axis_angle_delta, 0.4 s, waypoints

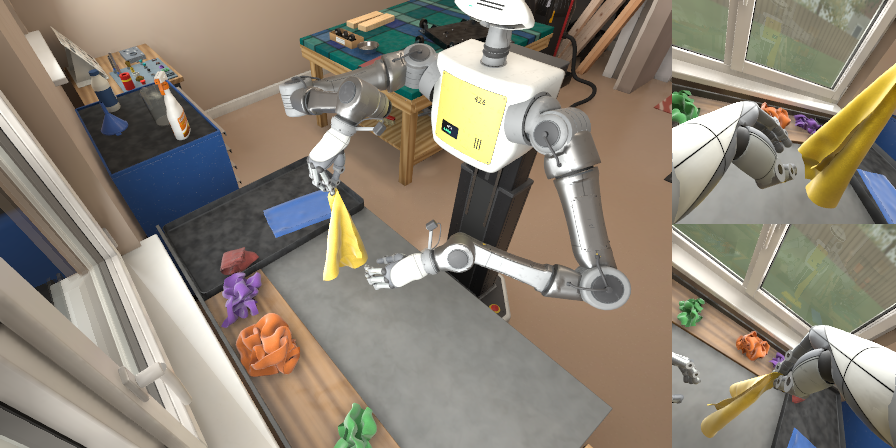R 575 -41 412, 0 0 -100, 100 1 0, 0, tips 17 44 135, 27 55 136, 7 53 137, -11 51 131. L 544 98 203, 11 -81 -57, -99 -12 -2, 26, tips 15 -29 134, 25 -71 135, 6 -72 135, -11 -72 131. Base. Camera 975 611 1061, -37 -59 -72, -81 58 -7

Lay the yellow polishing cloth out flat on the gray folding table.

right position: 0.0 0.0 0.0; thumb: 0.3 2.3 -1.0; index: -0.5 -1.4 -0.5; middle: -0.1 -0.8 -0.4
left position: 0.4 -7.2 -2.2; rotation: -0.78 0.04 0.62 5.8; gripper: 2.6; thumb: 0.0 0.0 0.0; index: 0.0 0.0 0.0; middle: 0.0 0.1 0.1
base: 0.0 0.0 0.0
